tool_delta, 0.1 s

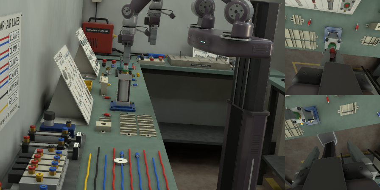R 68 233 2199, 0 100 0, -6 0 100, 94. L -46 314 2045, 0 100 0, 1 0 100, 20. Base. Camera 543, 2 22 97, 100 -9 0

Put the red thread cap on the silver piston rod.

R500500500 L500501508500500500480
